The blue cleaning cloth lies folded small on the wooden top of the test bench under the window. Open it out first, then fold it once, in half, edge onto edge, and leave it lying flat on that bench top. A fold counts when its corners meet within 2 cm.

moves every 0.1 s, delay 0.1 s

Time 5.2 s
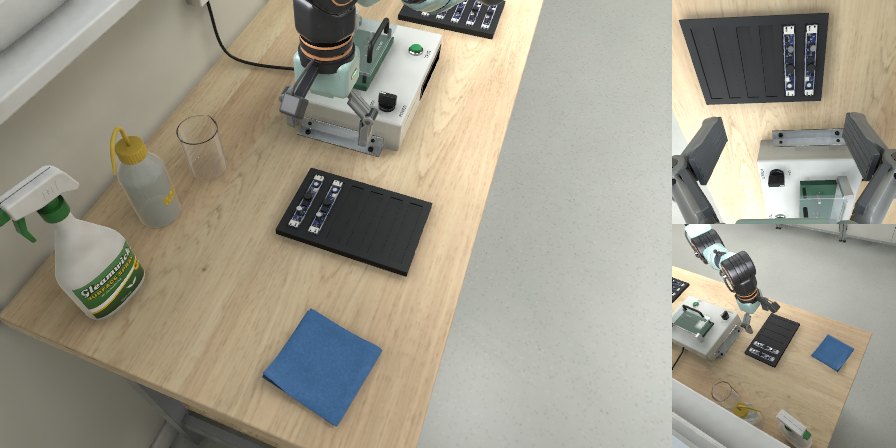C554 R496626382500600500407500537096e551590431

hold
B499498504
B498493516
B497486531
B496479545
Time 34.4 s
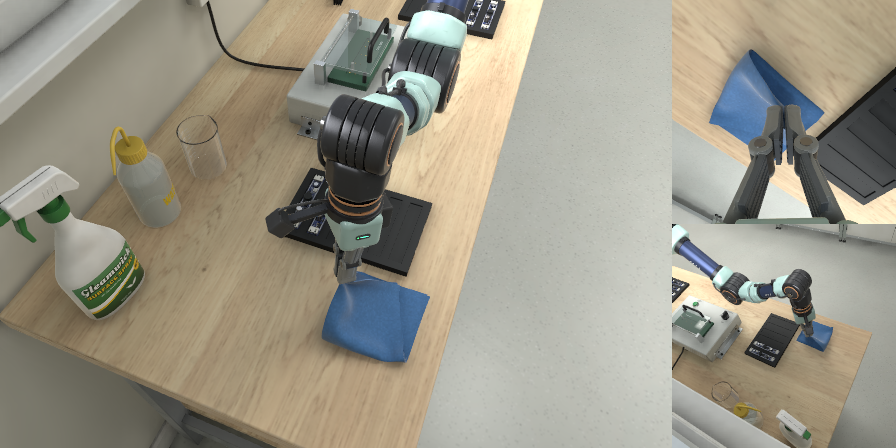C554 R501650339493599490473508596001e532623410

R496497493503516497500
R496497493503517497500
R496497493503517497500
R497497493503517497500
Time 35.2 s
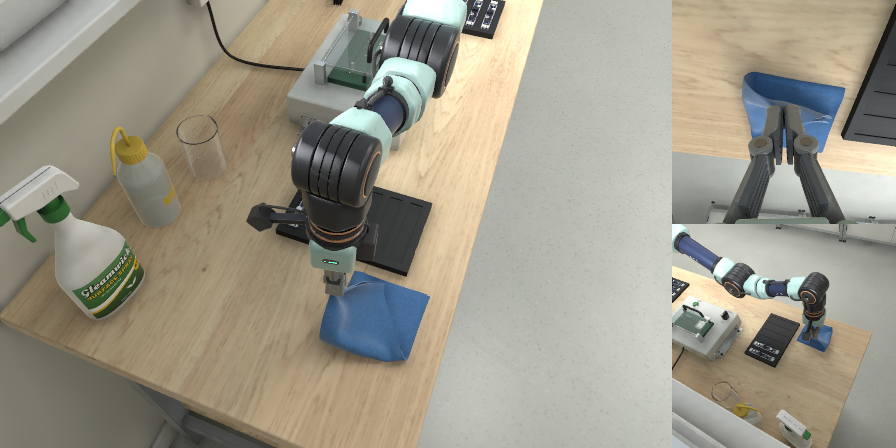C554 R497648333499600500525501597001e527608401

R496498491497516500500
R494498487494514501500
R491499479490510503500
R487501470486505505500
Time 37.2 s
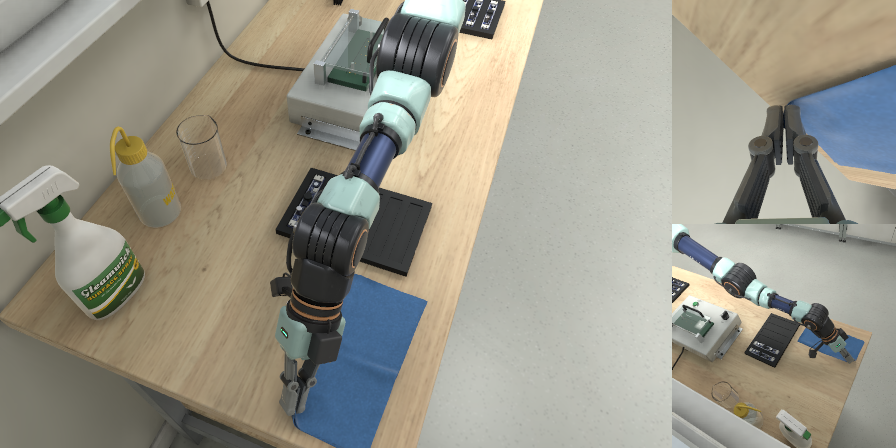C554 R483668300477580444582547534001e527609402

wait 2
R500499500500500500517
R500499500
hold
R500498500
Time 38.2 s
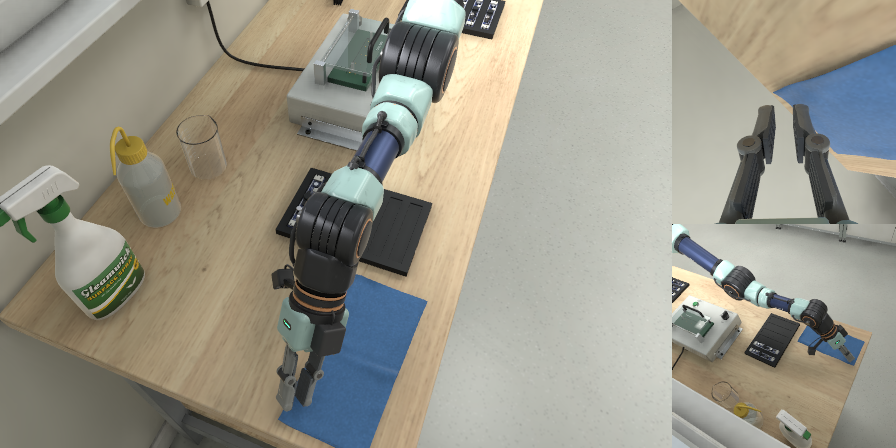C554 R485663302477580445581547535019e529615404

R507499503505484506500
R509499501505484506500
R509501502505484506500
R509500502504484506505
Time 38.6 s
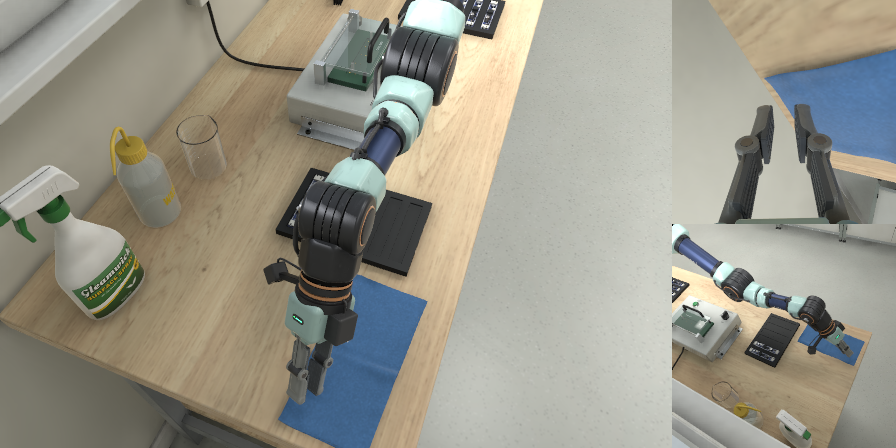C554 R489662303483582446564551557018e529616405

R509501503505484506500
R510501502505485506500
R510500501505484506496
R510501502505484506500
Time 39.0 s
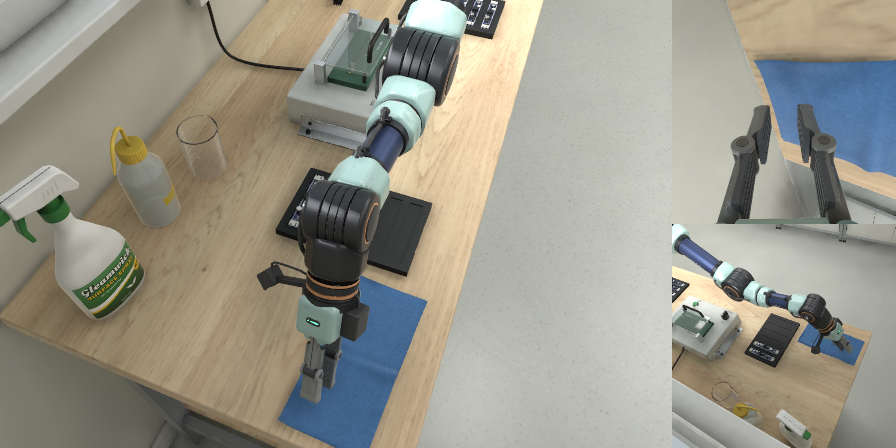C554 R493662304488584448543552574023e530616405

R509501502505484506500
R509500502504484505500
R509500502505485505500
R509501502505484506500
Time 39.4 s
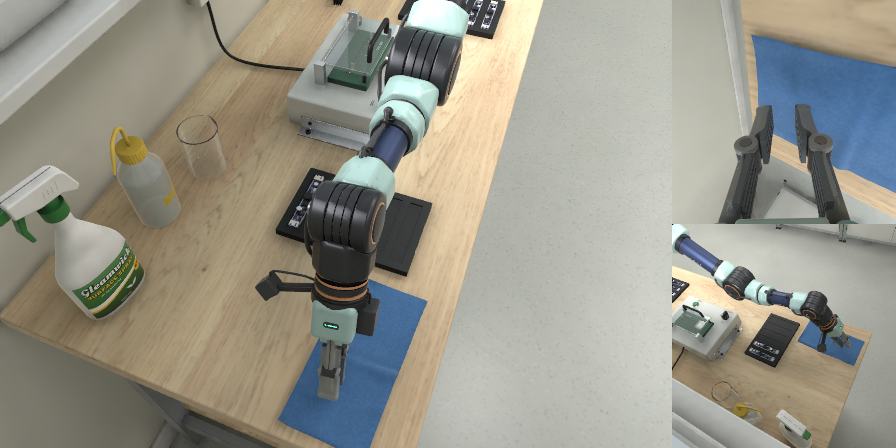C554 R497662305492587451522550584019e530616405

R510501502505484506500
R509501503505485506503
R509500502505485506500
R509500501504484506500
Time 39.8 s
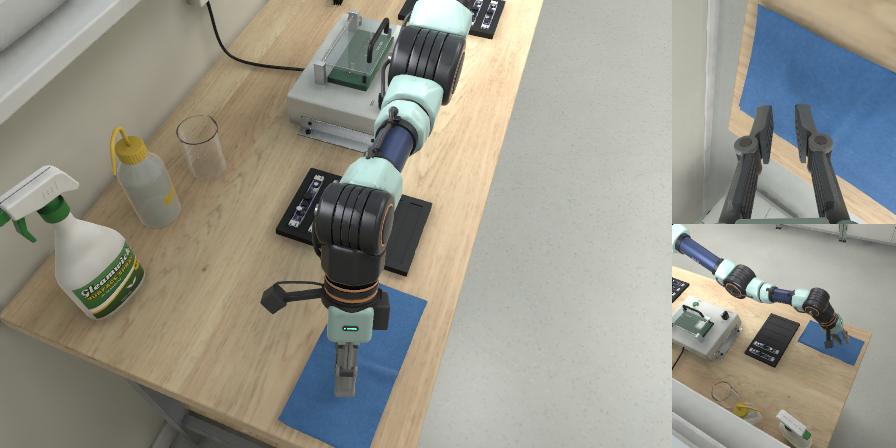C554 R501663306495590457493543590022e532614403

R509501502504484506500
R509501503505485506500
R509500502505485506500
R509500502505484506500
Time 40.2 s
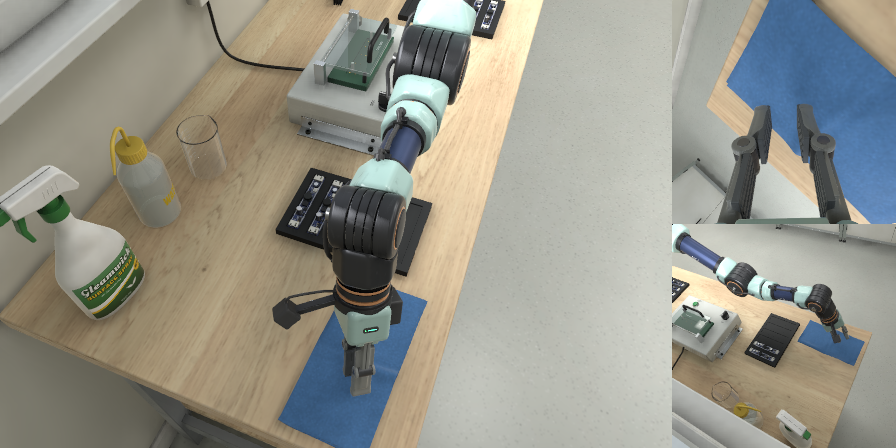C554 R505663307496592462467535588022e533612401

R509501502505484506500
R509501502505485506505
R509500502505485506500
R509500502505484506500
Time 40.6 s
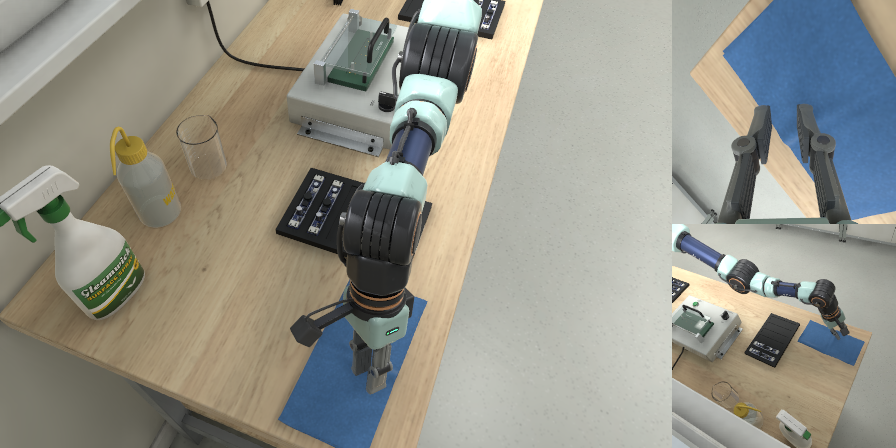C554 R509663308496595468444525579027e535611400

R509501502505484506497
R509501502505485506500
R509500502505485506500
R509500502505484506500
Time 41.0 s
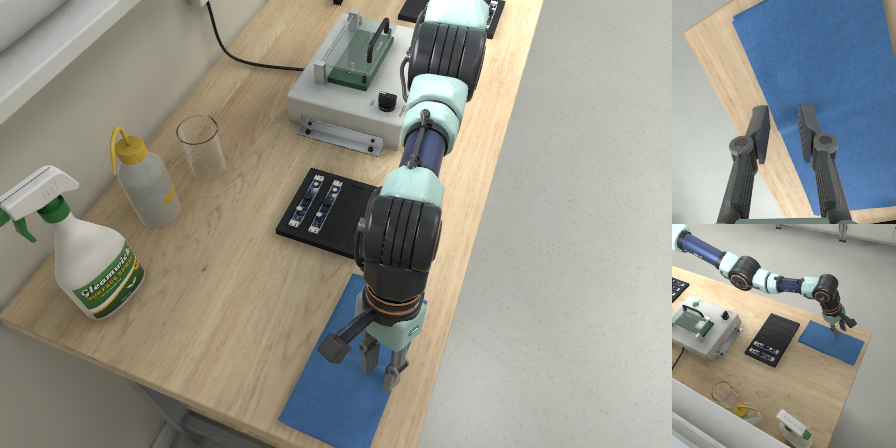C554 R513663309495596473427515567024e537609398

R509501502504484506500
R508503502504485506500
R506508502504489504500
R505512501503492503504
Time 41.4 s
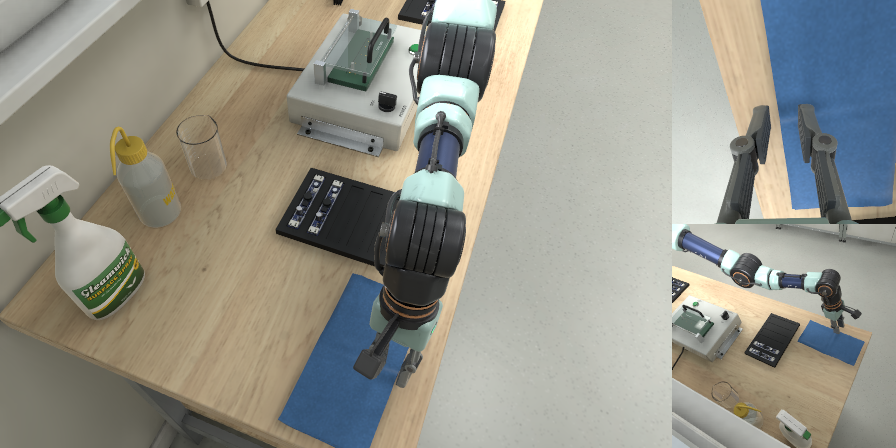C554 R517664310491597478411502546025e540608397

R503510501
hold
hold
hold
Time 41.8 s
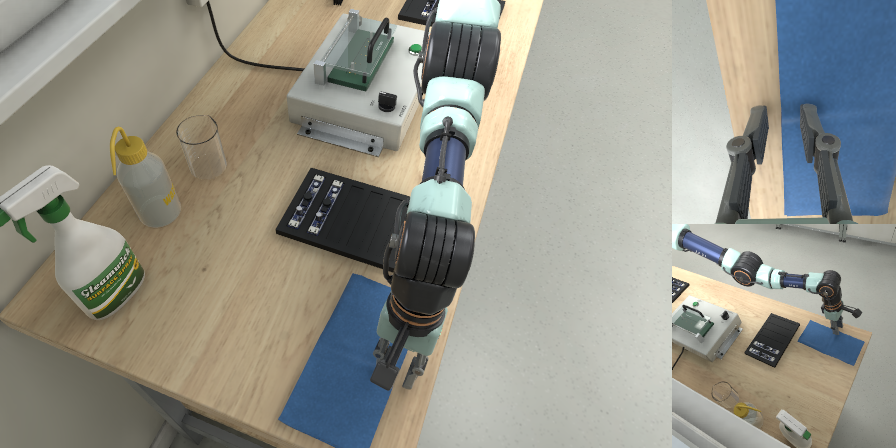C554 R518668310490597480409500542029e541608397

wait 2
R500501500500500500503
R500503500500500500503
R500505500500500500496
R500505500
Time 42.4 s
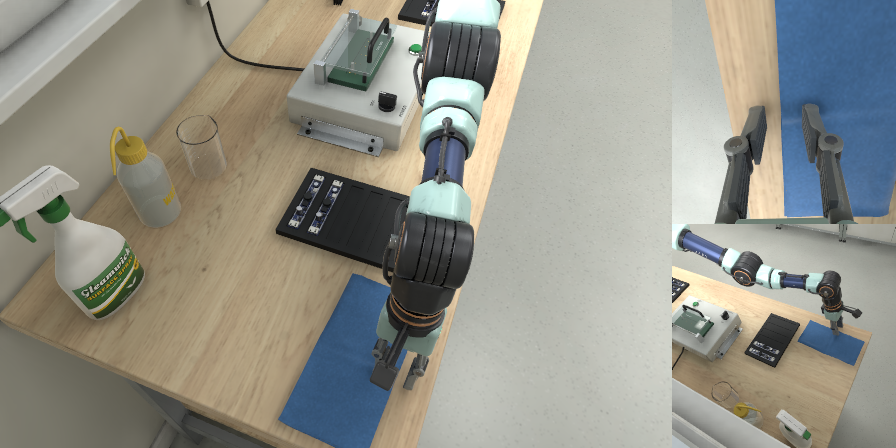C554 R518669310490597480409500542030e541608397

R500505500
R500505500
R499504500500500500492
R500501500
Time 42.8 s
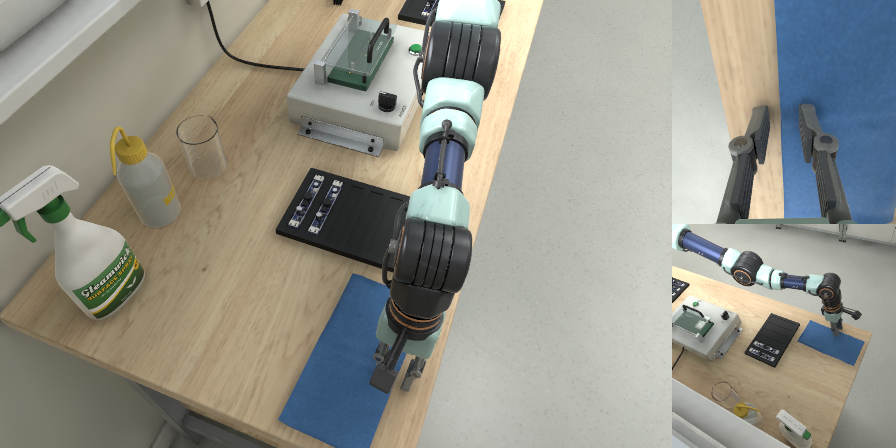C554 R518670310490597480409500542026e541607396

hold
hold
hold
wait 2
R499503501500500499492
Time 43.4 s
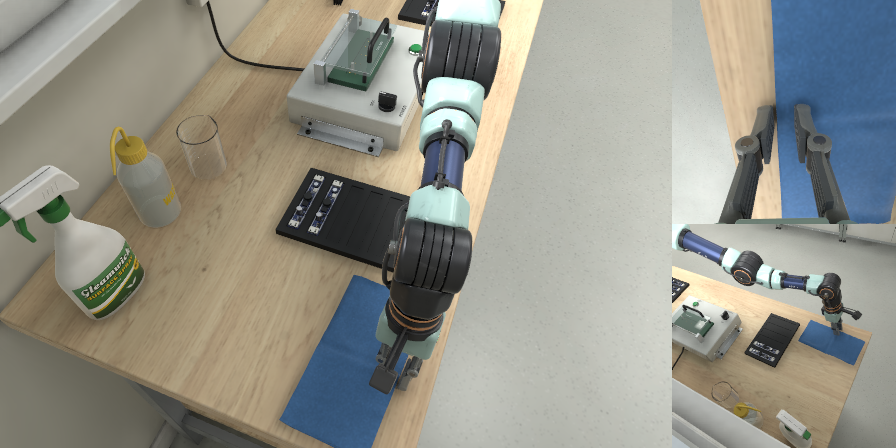C554 R518670310490597480409499542018e541607396

R497503502500500499488
R496503503
R497503503
R498502502500500500495
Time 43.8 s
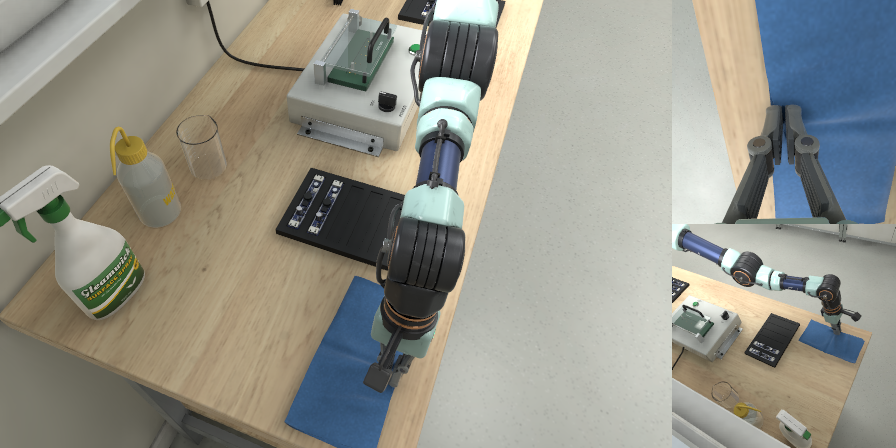C554 R517671311491597480409500542003e540607397

R498502502
hold
hold
R499500502
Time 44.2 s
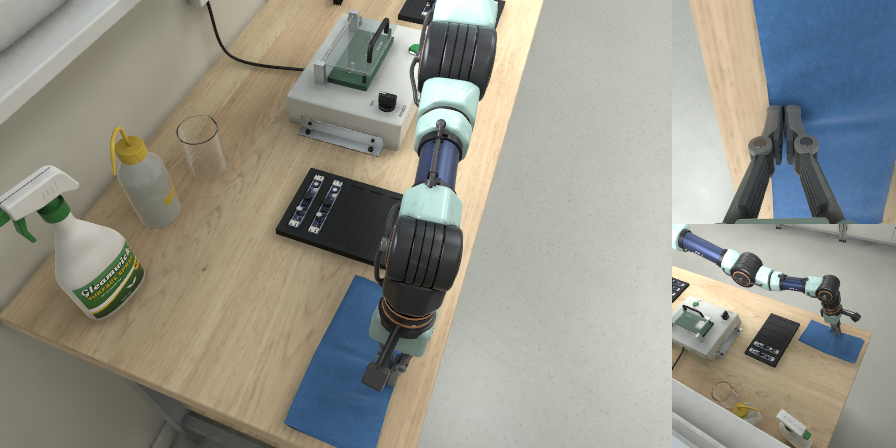C554 R516671311491597480409500542002e540608397

R499497502
R498492501
R498489500
R498493501
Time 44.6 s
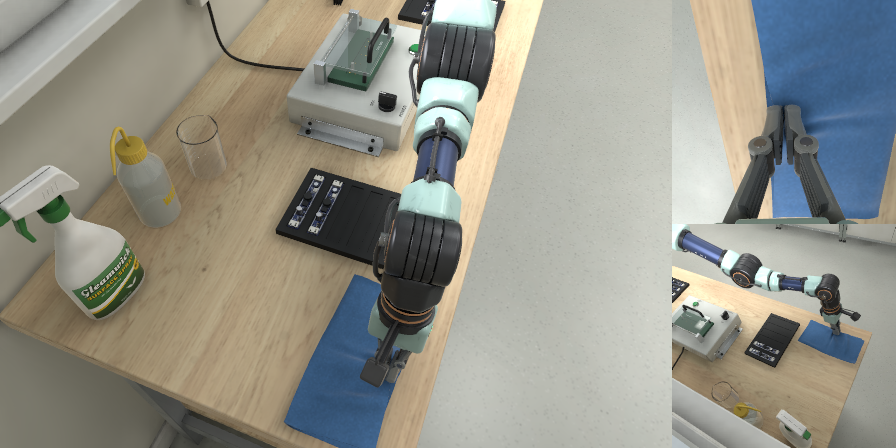C554 R515668311491597479409500542002e539609398

hold
R500500500
hold
hold
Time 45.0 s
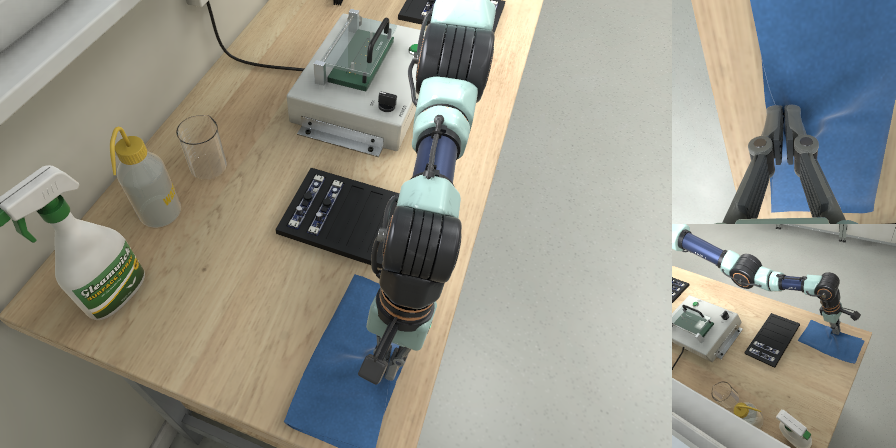C554 R515667312491597480409500542002e539609398

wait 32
R495481502500500499500
R488463505501499498500
R479461508502499495500
R473468512502499493500
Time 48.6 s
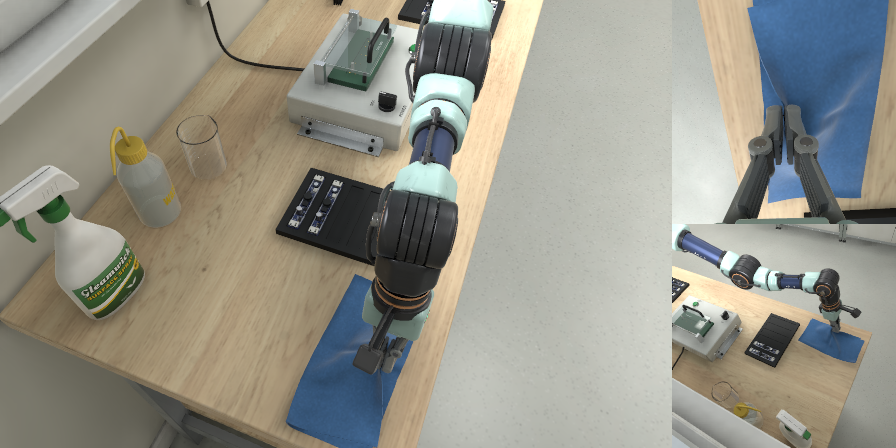C554 R512657313493598480409502541002e536608398

R466474515502500492500
R463481516503500492500
R460487517503499491500
R459493519502499491500
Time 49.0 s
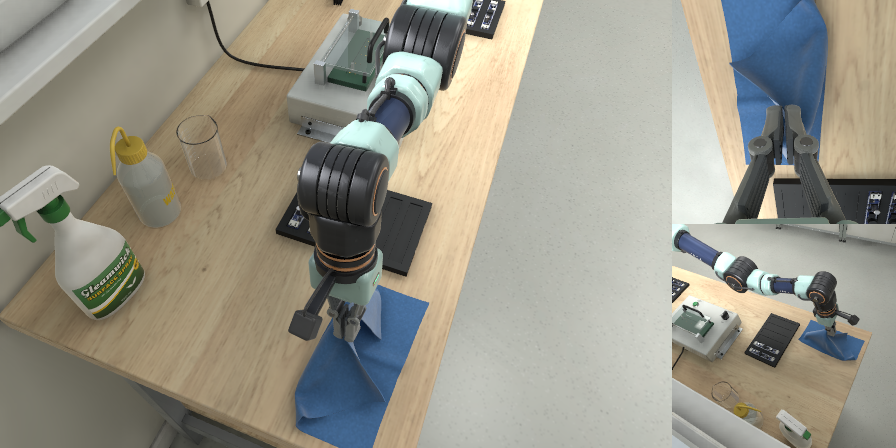C554 R497647319505598483409511541002e523599399

R459500519499499492500
R459505519496499494500
R460512519494499496500
R463517518493499498500
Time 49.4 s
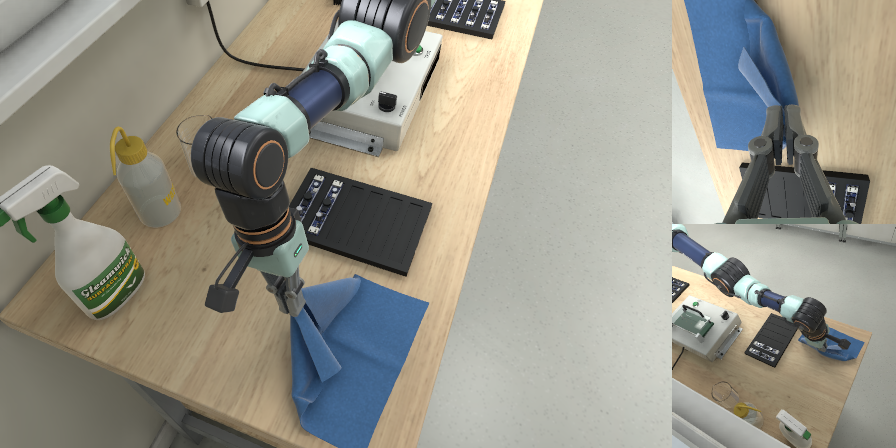C554 R479648328516597481411522539002e510593404

R466523516493499502500
R470527513494500504500
R478531510495500505500
R484531507495500505500
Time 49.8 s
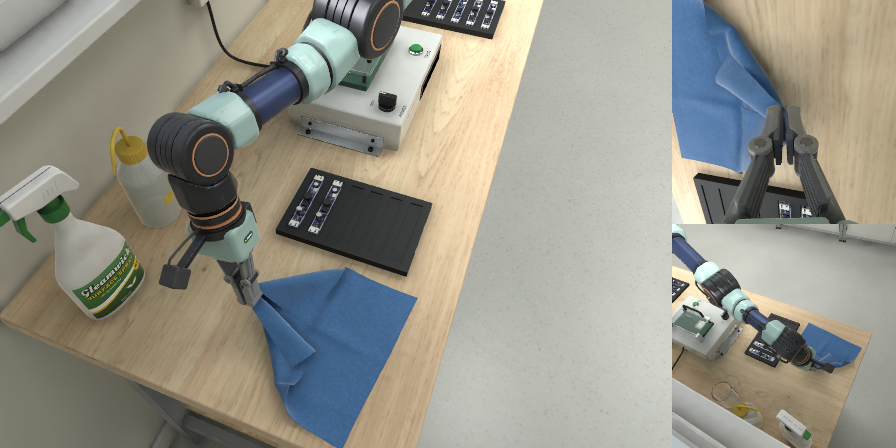C554 R466657334515595473410525536002e505597409

R492526504496500504500
R496520502497500503500
R499511500
R500504500
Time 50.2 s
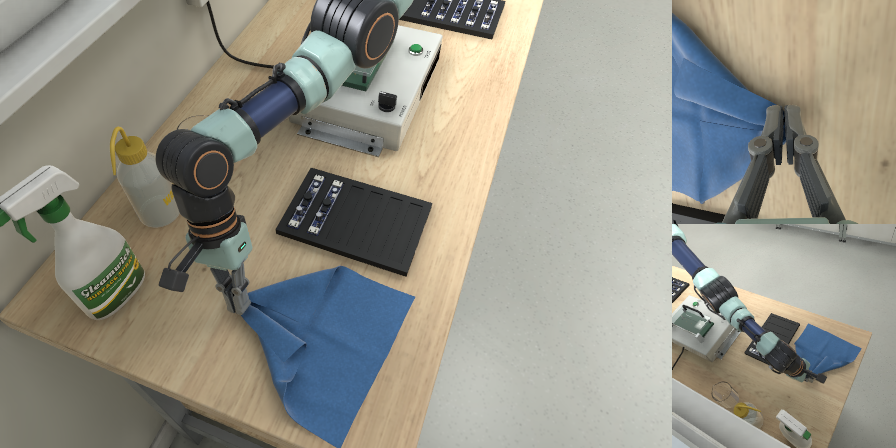C554 R461668336510594467408522534002e505604413

hold
hold
hold
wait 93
R500500500500500500516
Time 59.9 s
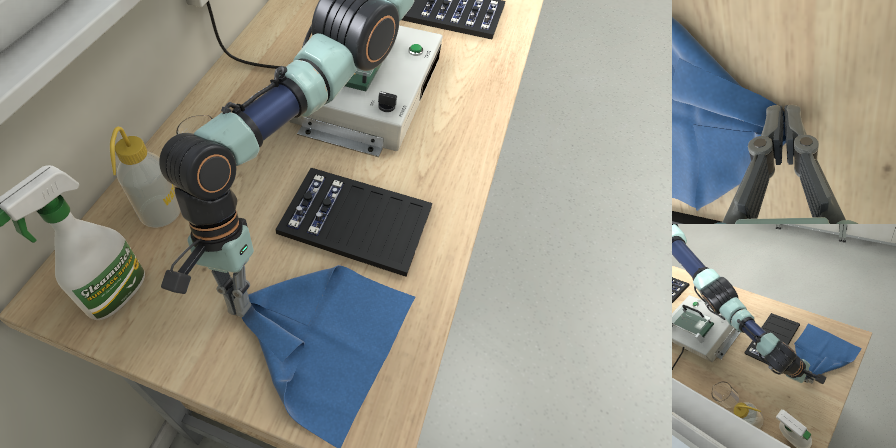C554 R461669336510594467408521534002e505605413

R500499500
hold
R500497500
R501487501500501500500
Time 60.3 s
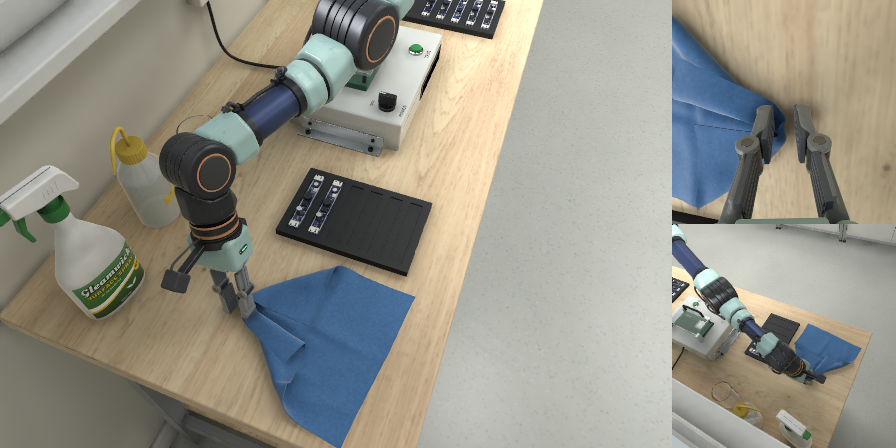C554 R461668336510594467408521534018e505605413

R504479499500503501500
R513484490501508504500
R521493480502514506504
R526498474502516507500
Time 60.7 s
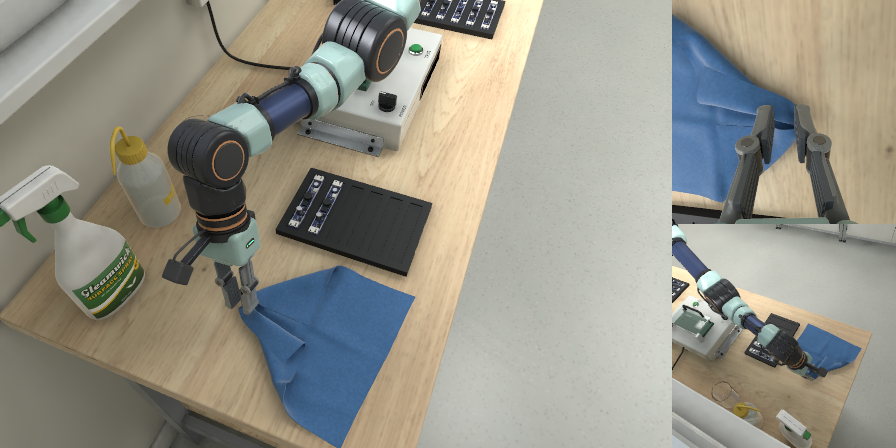C554 R466662332500595468412516546019e512612412

R525498474502516508504
R526498474503516508500
R526500475502515508500
R520505480501512507500
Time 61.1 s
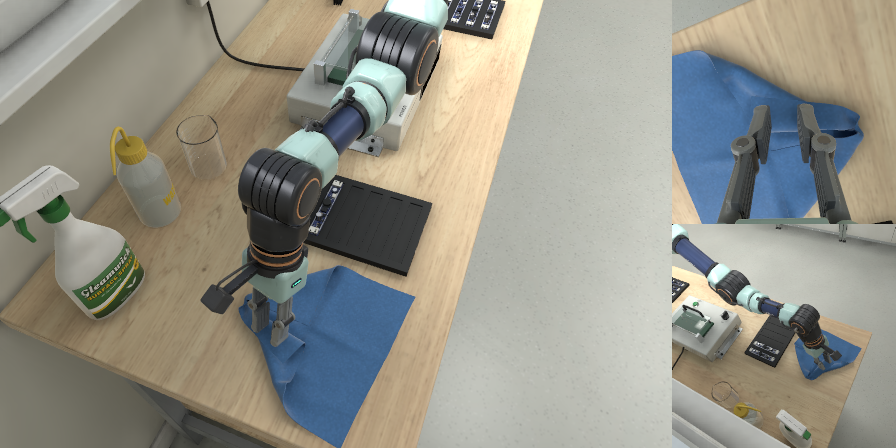C554 R477661321482595473425504566023e523610405

R514511486501509505500
R507508493
R502502498
R500501501500500500500
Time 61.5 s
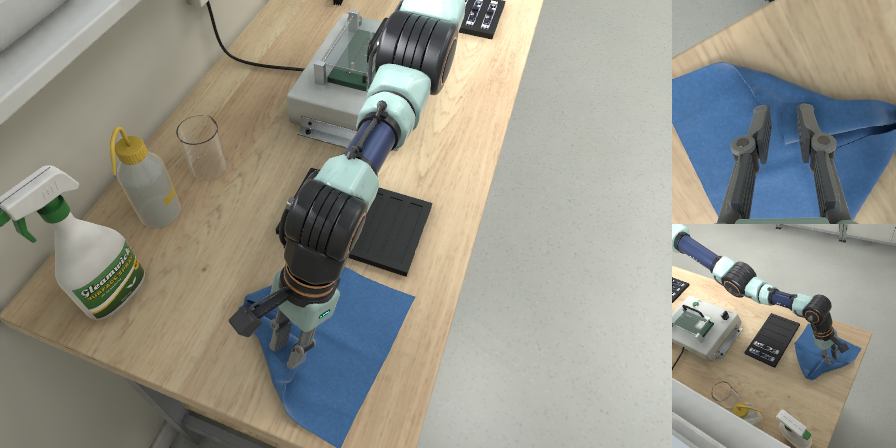C554 R481664317476594476430500572023e526607401

hold
hold
R499501500
R498502500
R498504500
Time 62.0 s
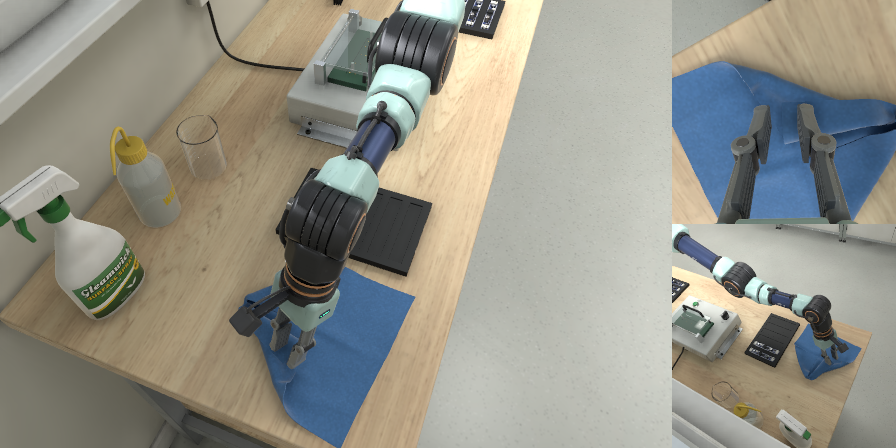C554 R481665317476594476430500572023e526607401

R500507500
R500508500
R500508501501500500494
R499504501
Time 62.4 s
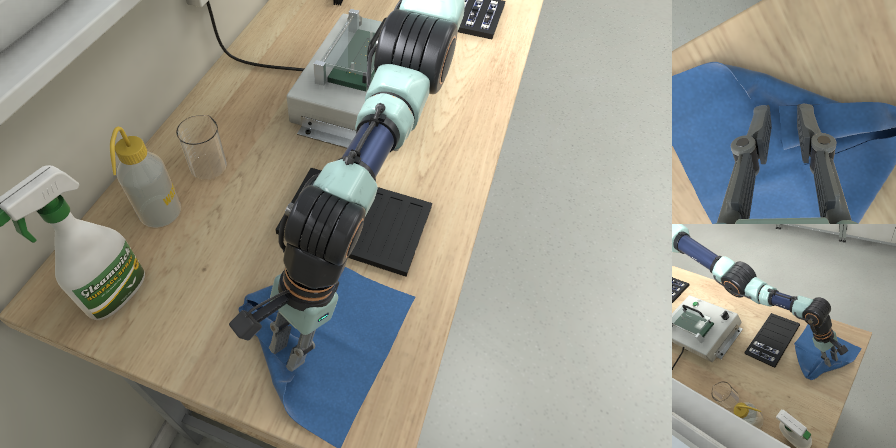C554 R481668317476594476430500572023e526606401

R498501502500500500488
R497500503
R497500503500500500494
R497500503
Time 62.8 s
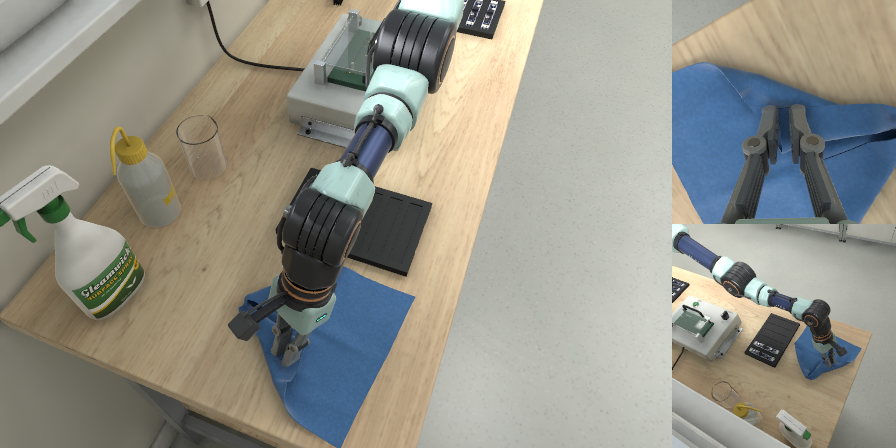C554 R480669318476594476430500572008e526607401

R497500503
R498500502500500500495
R499500501
hold
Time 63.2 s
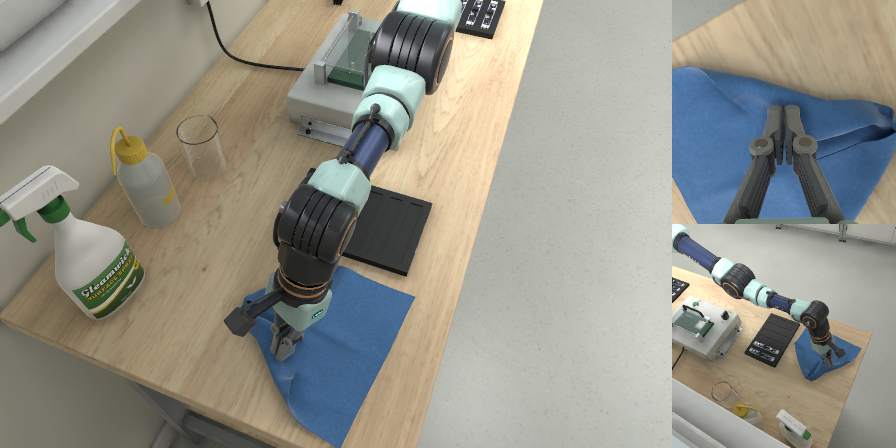C554 R479668319476594476430500572000e525608402

hold
R500497500
R499495501
R499492502
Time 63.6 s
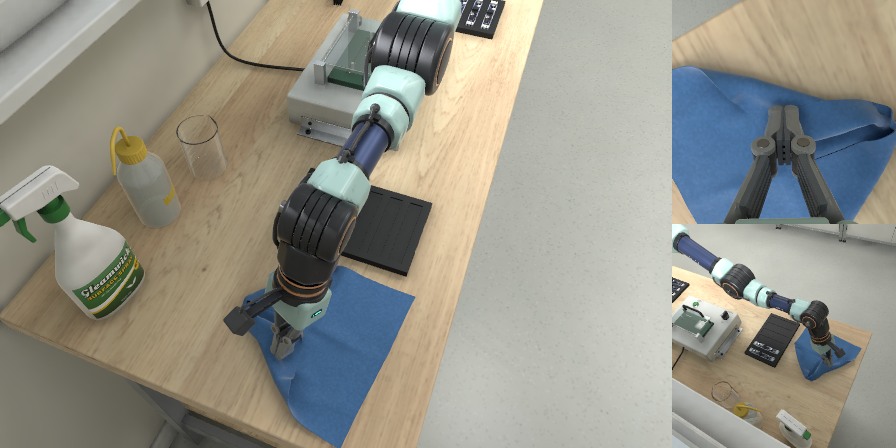C554 R479668319476594476430500572000e525609403

R498490502
R499493501
hold
hold
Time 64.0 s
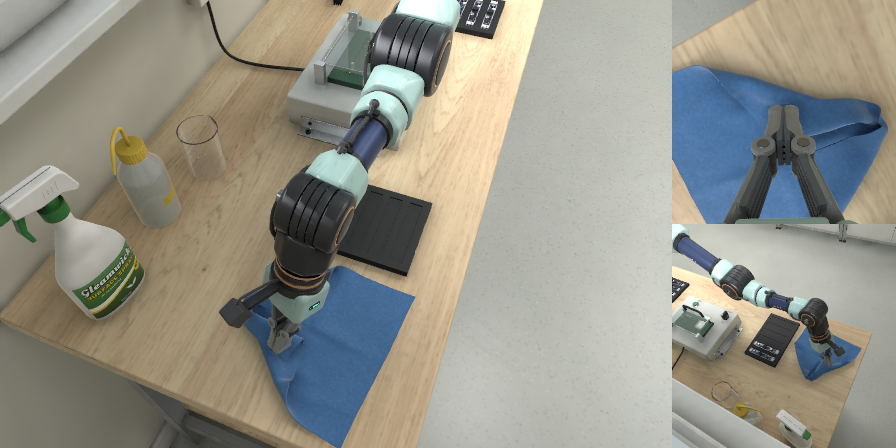C554 R478665320476594476430500572000e525610403

R503500498502497503524
R506501496504494506500
R507503495505494507500
R507504496505494507500
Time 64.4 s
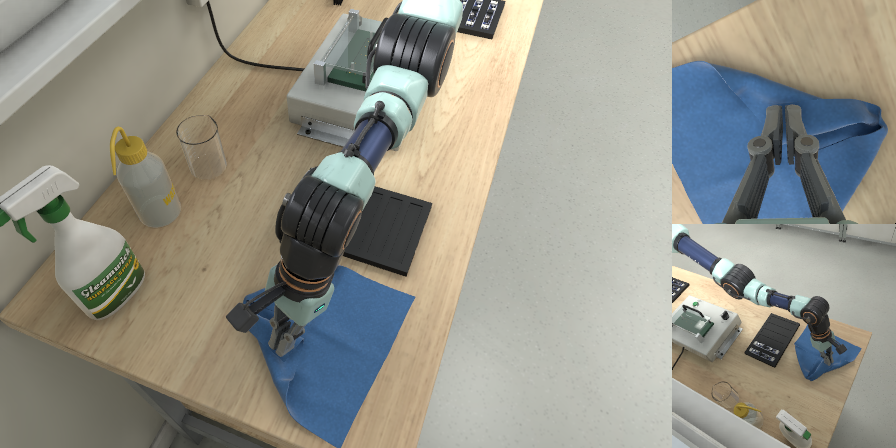C554 R480665319472593479427493567013e527608401

R504502498503496505500
hold
hold
hold
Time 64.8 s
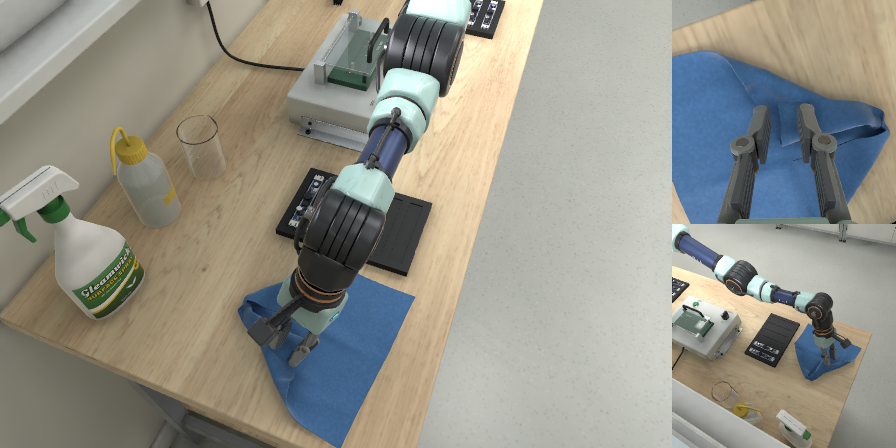C554 R481666318467592481424486564024e529608400

R500504500
R500508500
R500508500
R500507500500499500493
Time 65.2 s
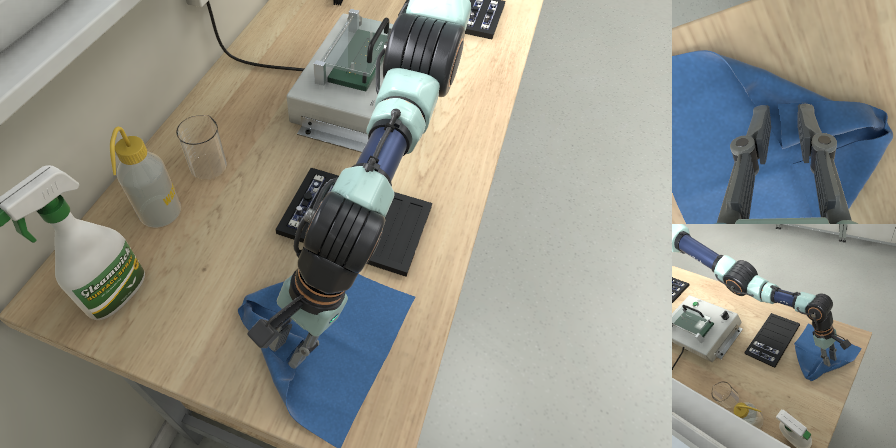C554 R481668318467592481424486564024e529607400

R499504501
R498501502500500500490
R497500503500500500493
R497500503500500500494
